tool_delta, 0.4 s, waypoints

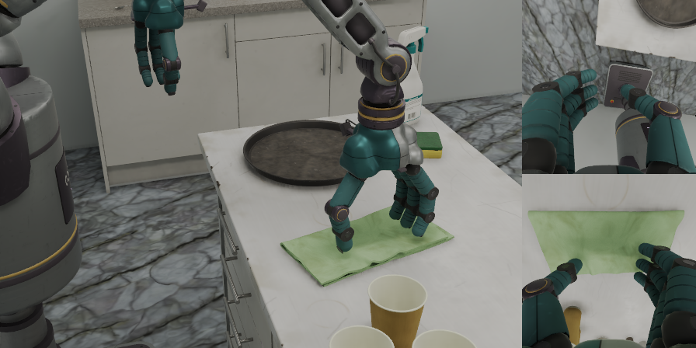R 211 728 1107, 3 100 1, 88 -3 47, 123, tips 0 -76 232, 37 75 235, 0 75 235, -37 74 234. L -260 590 1607, 0 100 0, 39 0 -92, 52, tips 0 42 232, 37 -39 235, 0 -38 234, -37 -39 235. Camera 783, -1 48 88, 100 3 0

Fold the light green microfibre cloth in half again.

R500500488500500500499t500500500i500498500m500499499r500499500 L500500500500500500499t500500500i500500500m500500500r500500500
